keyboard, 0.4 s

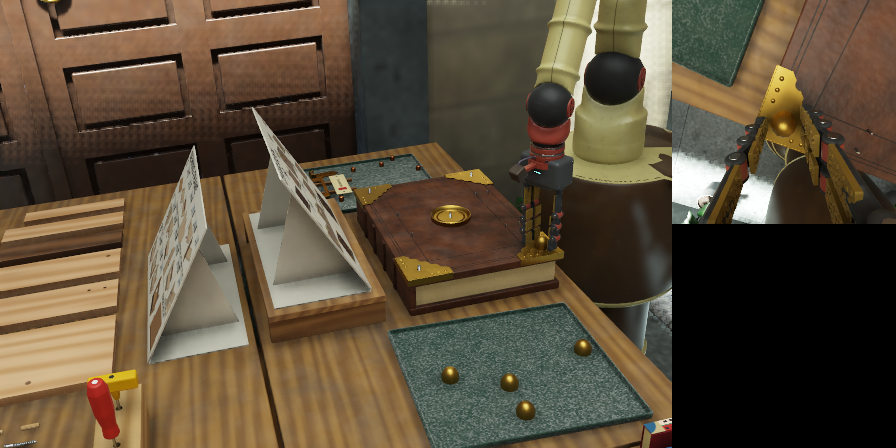R 360 747 1320, 0 100 0, -61 0 79, 39. Base. Camera 1720, -3 46 89, 100 7 0

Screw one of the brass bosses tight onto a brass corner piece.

> d1 f1 x15
